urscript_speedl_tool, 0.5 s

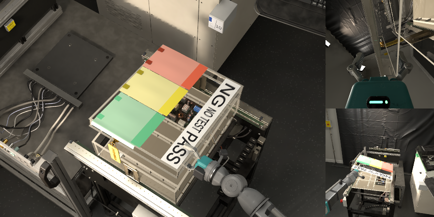R 15 1480 643, -80 10 60, -12 94 -31, 70. Camera 2530, -3 88 48, 100 3 0

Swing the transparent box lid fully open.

speedl(in_tool([0.015, -0.040, -0.005, 0.14, -0.13, 0.11]), a=5)
rq_move(0)
